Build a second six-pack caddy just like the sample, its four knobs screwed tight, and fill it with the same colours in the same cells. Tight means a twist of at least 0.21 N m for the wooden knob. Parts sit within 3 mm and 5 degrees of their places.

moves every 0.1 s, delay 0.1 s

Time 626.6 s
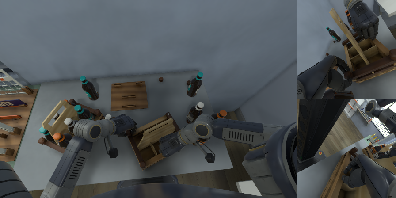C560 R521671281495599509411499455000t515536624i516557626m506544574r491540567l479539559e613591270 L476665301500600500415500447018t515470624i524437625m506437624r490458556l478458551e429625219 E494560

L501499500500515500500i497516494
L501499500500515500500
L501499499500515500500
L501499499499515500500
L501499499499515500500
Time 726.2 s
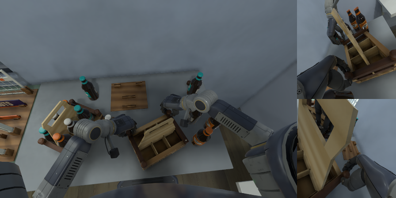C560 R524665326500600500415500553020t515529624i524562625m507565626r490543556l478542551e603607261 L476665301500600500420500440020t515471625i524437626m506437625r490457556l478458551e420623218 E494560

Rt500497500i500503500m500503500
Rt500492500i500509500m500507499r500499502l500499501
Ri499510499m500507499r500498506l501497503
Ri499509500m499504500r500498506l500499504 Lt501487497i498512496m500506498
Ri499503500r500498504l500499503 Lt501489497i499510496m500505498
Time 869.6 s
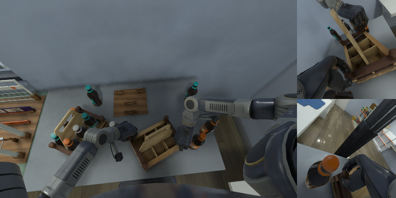C560 R542685294499600499465499406020t513527624i525561626m506562625r490540562l480539557e603591291 L476686301500600500420500439020t515472624i524438626m506438625r490457556l478458551e420622219 E494560

R500499499501515500500t504514497r500500497e510499488
R500500499500515500500
R500500499500515500500t504516496i498491497m499493497r500501497l500500498
R500500498500515500500t504517496i498490497m499492497l500500498
R501500498500515500500t504518495r500501497l500500498
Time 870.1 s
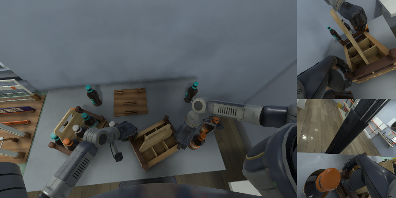C560 R542685294499600500442499418019t514527624i524561626m506562625r490541559l479540553e607591284 L476685301501600500420500439020t515472624i524438626m506438625r490457556l478458551e420622219 E494560

R501499498500515500500t505518495l500501499
R500499499500515500500r499501499l500501499
R500500499500515500500
R500500499500515500500e506498486
R500499499500515500500r500501499l500501499
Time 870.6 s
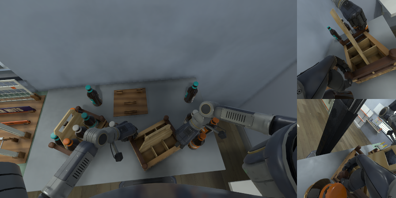C560 R542685294499600500420499441019t514527624i525561626m506561625r490542557l479541552e611592274 L476685301500600500420500439020t515472624i524438626m506438625r490457556l478458551e420623219 E494560

R501499499500515500500
R501499498501515500500
R501499498501515499500
R501499498500515499500
R501499499500514500500 Lt502487497i498511496m500504498
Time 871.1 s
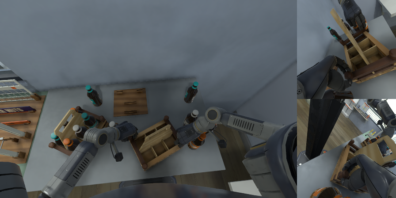C560 R542685294499600500407500463019t514528624i525562626m506561625r490542556l478542551e614592266 L476686301501600500420500439019t515472624i525438626m506438625r490457556l478458551e420623219 E494560

R500499499500514500500 Lt502485496i497512496m500505498
R500499499500515500500 Lt502483496i497513496
R501499499500515500500i497489496r500501500e504497486 Lm500505498
R500499499501515500500
R500499499501515499500 Lt502489497i498510496m500503498
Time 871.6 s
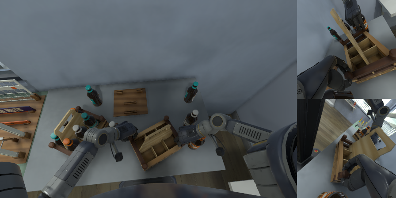C560 R542685294499600500400499490019t515528624i524562626m506561625r490543556l478542551e615592258 L476685301501600500420500440019t514471625i524438626m506438625r490457556l478458551e420622219 E494560

R500499499500515499500 Li498511496
R500499499500515500500 Lt502487496i498512496m500505498
R500499499500515500500 Lt502485496i498513496
R500499499500515500500 Lt502484496m500506498
R500499499501515500500
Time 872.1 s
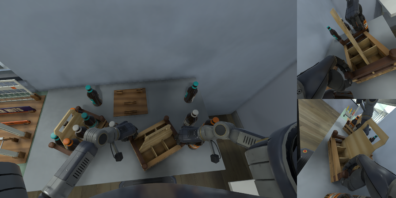C560 R542685294499600500402499522019t515528624i523562626m506561625r490543556l478542551e616591248 L476685301500600500420500439019t515472624i525438626m506438625r490457556l478458551e420623219 E494560

R500499499501514500500
R500499499500509499500
hold
R500499499500500500500
hold
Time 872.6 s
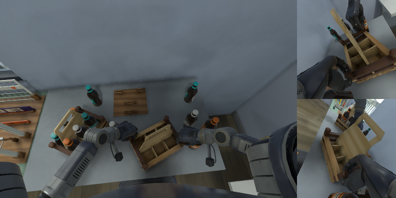C560 R543685294500600500406500535019t516528624i523562626m506561625r490543556l478542551e615591244 L476685301500600500420500439019t515471625i525438626m506438625r490457556l478458551e420623219 E494560

Rt502517495
Rt501513497i499491498m500495498
Rt500504499i500497499m500498499 Lt503486496m500505498
Rt500499500i500501500m500501500 Lt503484495
Rt500498500i499502500m500502500
Rt500497500i499503500m500503500 Lt502487496i497512496m500504498
Rt500496500i500504500m500504500 Lt502489498i497511497m500503499
Rt500493500i500510499m500510500r500498503l500498504
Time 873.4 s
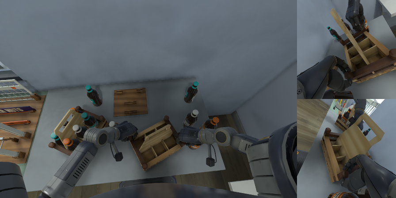C560 R543685294500600500406499535025t515525624i523566626m506564625r490543556l478542551e615591244 L476685301500600500420500439019t515472624i524438626m506438625r490457556l478458551e420623219 E494560

Rt500496500i500508499l500499503
Ri500504499r500498507l501498506 Li498510496
Rr500500504l501499504 Lt502489497
R499500499500497500500m501500500r500500503l500500503 Lt502488496i498511496m500504498
R499500498500483500500r500500502l500500502e502498518 Lt503486496i498512496m500505498
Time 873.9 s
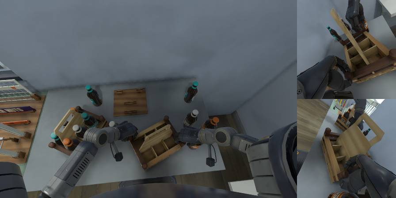C560 R543685294499600500406499533038t515520624i523573625m506573626r490541563l479539557e616591245 L476685301500600500420500440020t514472625i524437626m506437625r490457556l478458551e420623219 E494560

R499499499500468500500l500500502e501499531 Lt503485496i498513496
R498499500500461500500r500500502e498501538 Lt502489498i499511497m500503499
R498499500500460500500r500500502e495503541
R499499499500460500500e492502543 Li498510497
R499500499500460500500r500499501e489501544 Lt502488497
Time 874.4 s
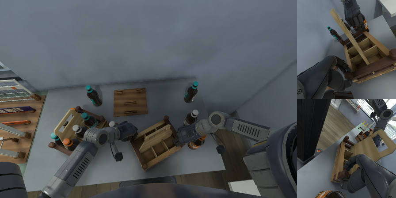C560 R542685294499600500406499465038t515520624i524573625m507573626r490541566l479539559e614591265 L476685301500600500420500439020t515472625i525438626m506438625r490457556l478458551e420623219 E494560

R499500499500460500500e486500545
R499500499500460500500e483499544 Lt502487496
R500499499500460500500e480498542 Lt502488497
R500499499500460500500e477497540
R499500499501460500500e474497539
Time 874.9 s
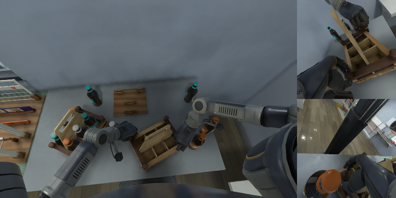C560 R543685294499600499450499413038t515520624i524573625m507573626r490540566l479539559e607591284 L476685301500600500420500439019t515472625i524438626m506438625r490457556l478458551e420623219 E494560

R499500499501463499500e474497534
R500500500500478499500e483498521
R500500500500493500500
hold
R500499498 Lt502487496i498511496m500504498
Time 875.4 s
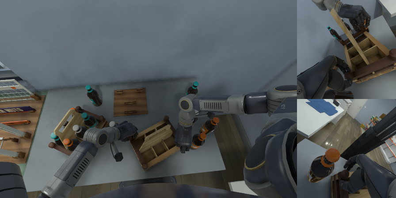C560 R543685294499600500491500400038t515520624i524573625m507573626r490540566l479539559e598589298 L476685301500600500420500439020t515472625i524438626m506438625r490457556l478458551e420622219 E494560

Rt500504500i500497500m500495500 Lt502488497i498510496m500503498
R499500498t500505500i500496500 Li498510497m500503499
R499500497t500505500i500496500m500494500
Rt500504500i500496500m500494500
R500499498t500504500i500496500m500494500
